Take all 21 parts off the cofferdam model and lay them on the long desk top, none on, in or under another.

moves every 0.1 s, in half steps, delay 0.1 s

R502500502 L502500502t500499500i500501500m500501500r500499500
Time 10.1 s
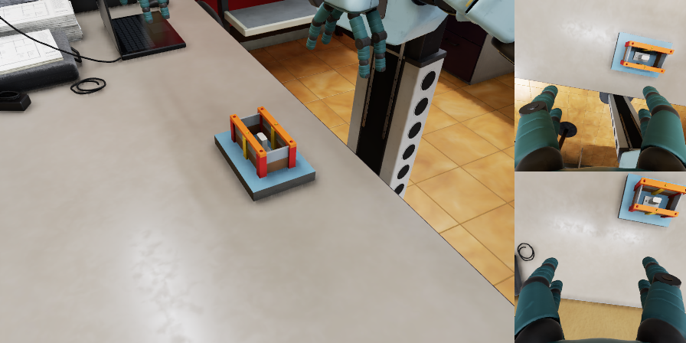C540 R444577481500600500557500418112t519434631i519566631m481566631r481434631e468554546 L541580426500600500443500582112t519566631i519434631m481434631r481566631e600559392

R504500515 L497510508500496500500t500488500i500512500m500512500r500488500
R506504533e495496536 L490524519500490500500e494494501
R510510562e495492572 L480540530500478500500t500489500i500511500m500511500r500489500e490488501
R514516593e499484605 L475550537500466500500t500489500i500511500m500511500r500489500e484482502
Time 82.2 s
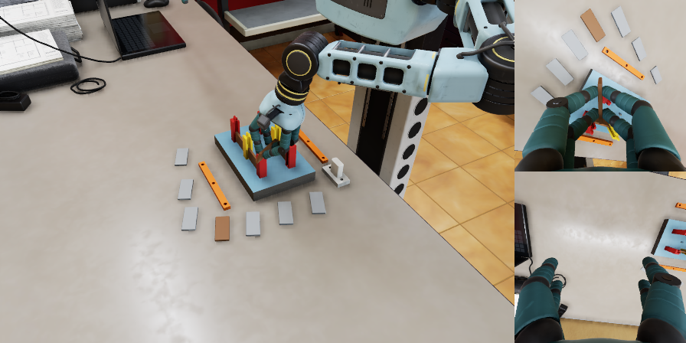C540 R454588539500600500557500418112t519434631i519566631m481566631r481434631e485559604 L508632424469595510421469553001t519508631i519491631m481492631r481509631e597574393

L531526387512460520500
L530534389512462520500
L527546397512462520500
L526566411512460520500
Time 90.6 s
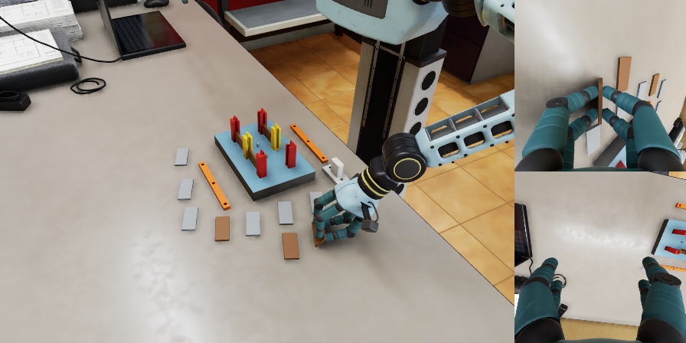C540 R454588539500600500557500418112t519434631i519566631m481566631r481434631e485559604 L534660396443582500418443501001t519509630i519491630m481491631r481509631e630573399

L522484501t500505500i500495500m500495500r500505500
L526472503t500508500i500493500m500492500r500508500
L513446512501496496500t500505501m500494500r500506500
L493424525504492488500
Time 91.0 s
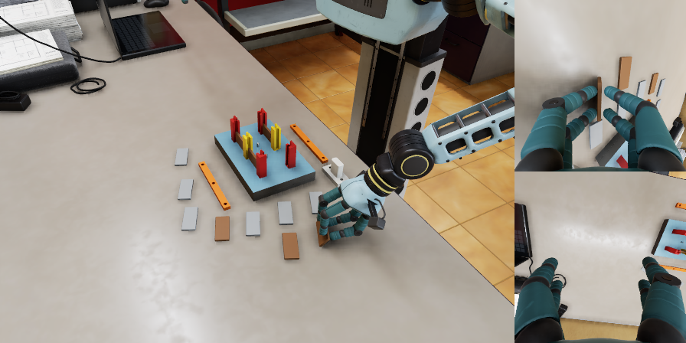C540 R454588539500600500557500418112t519434631i519566631m481566631r481434631e485559604 L537658396443582500418443500011t519514630i519487631m481486631r481514631e633571400

L463416550505486478500
L442420571508480469500
L426430587507476465500e394534462
L421440595507474463500e360536462
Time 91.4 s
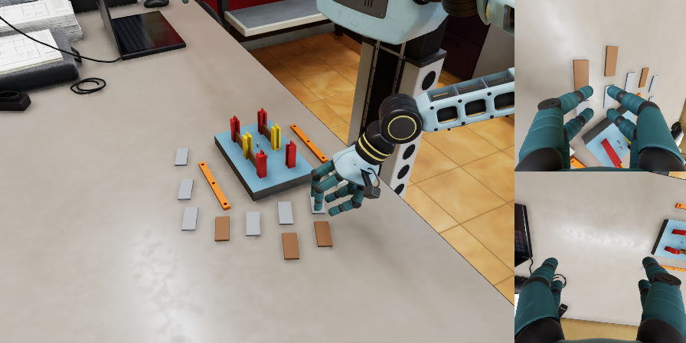C540 R454588539500600500557500418112t519434631i519566631m481566631r481434631e485559604 L533645403452588499412452493018t519517631i519483631m481483631r481517631e631570399

L419448599507474463500e334532471
L416458602507474463500e318526487
L414470606507474463500
L414482606507476465500
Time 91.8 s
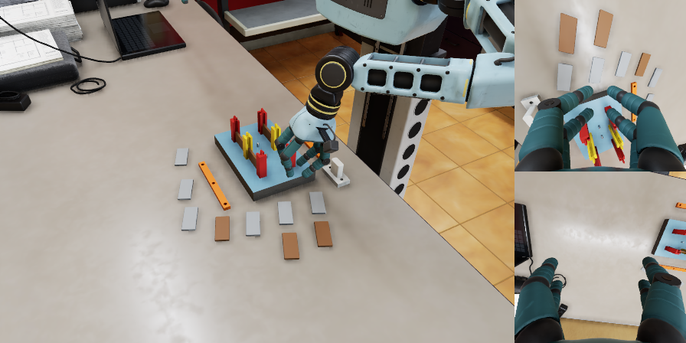C540 R454588539500600500557500418112t519434631i519566631m481566631r481434631e485559604 L519636420473596497407473476018t519517631i519483631m481483631r481517631e605576393

L421494599506476467500
L432502590506480470500
L448506572505486480500
L463506552502492488500
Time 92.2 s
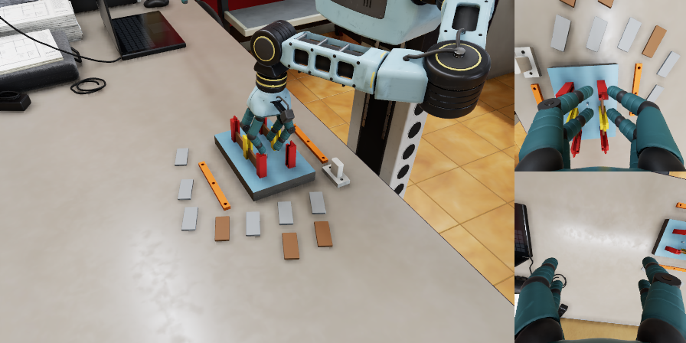C540 R453588540500600500557500418112t519434631i519566631m481566631r481434631e485559604 L505634437495600499408495462018t519517631i519483631m481483631r481517631e575579400

L480504528501496496500
L493502511
hold
hold
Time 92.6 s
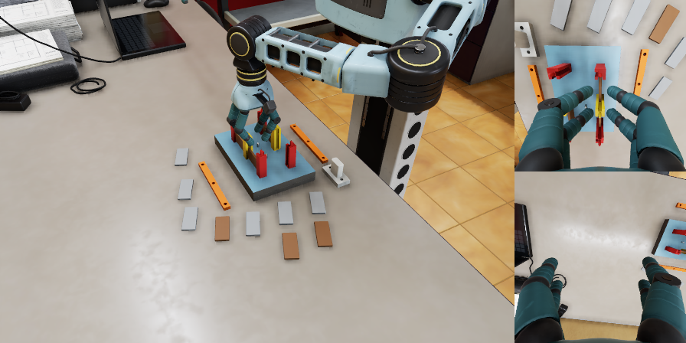C540 R453588540500600500557500418112t519434631i519566631m481566631r481434631e485559604 L500635444501600500409501458018t519517631i519483631m481483631r481517631e566580405

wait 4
L504498499
hold
hold
hold
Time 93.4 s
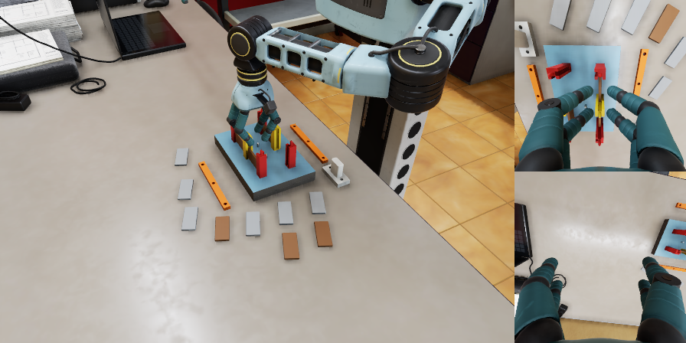C540 R453588540500600500557500418112t519434631i519566631m481566631r481434631e485559604 L500635444500600500409500458018t519517631i519483631m481483631r481517631e566580405

L502548500t500495500i500504500m500505500r500495500
L502590500
L504598501t500495500m500505500r500495500
L504572501t500495500i500504500m500505500r500495500
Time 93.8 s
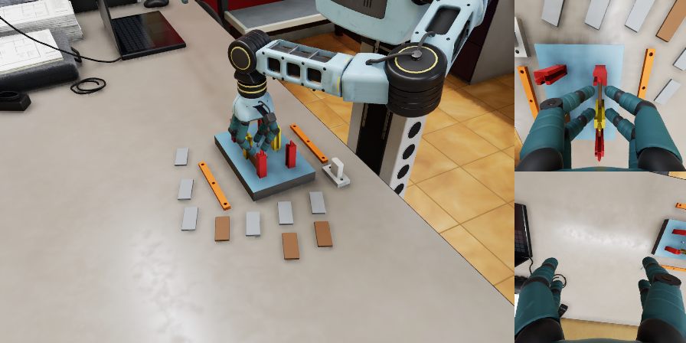C540 R454588540500600500557500418112t519434631i519566631m481566631r481434631e485559604 L500645444501600500409501458011t519513631i519486631m481486631r481514631e566583406

L504538501t500495500i500504500m500505500r500495500
Lt500495500i500504500m500505500r500495500
Li500504500m500505500r500495500
Lt500497499i500502500m500504499r500497499
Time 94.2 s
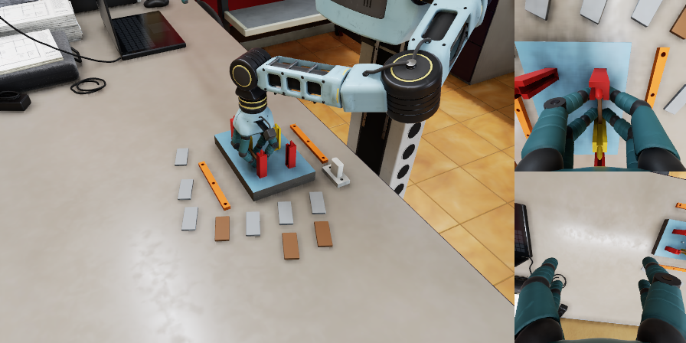C540 R454588540500600500557500418112t519434631i519566631m481566631r481434631e485559604 L500651444500600500409500459003t519508632i519489631m481490632r481510631e566587407

Lt500494496i500508496m500510495r500491495
Lt500490494i500514493m500515492r500485492
L502488498t500489494i500515492m500517491r500484491
L502468498i500514493m500516492r500485493
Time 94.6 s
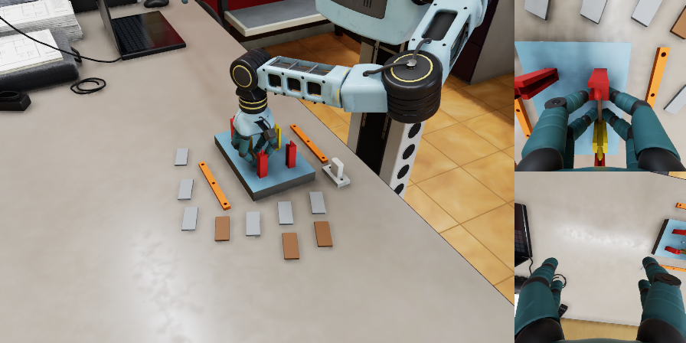C540 R453588540500600500557500418112t519434631i519566631m481566631r481434631e485559604 L500652444500600500409500459001t519507630i519490630m481491631r481508631e566587407

L502434500t500490496
L502406500r500485493
L502390500
L503392494
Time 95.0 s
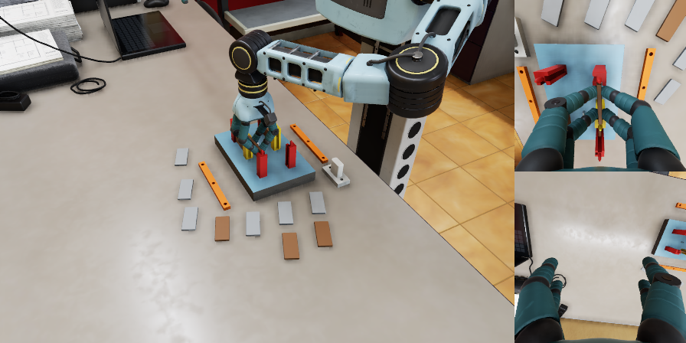C540 R453588540500600500557500418112t519434631i519566631m481566631r481434631e485559604 L500640444500600500409500458001t519507630i519490630m481491631r481508631e566583406

L503418474499504506500
L503450446498508512500
L503492416497514520500
L502522393495518526500
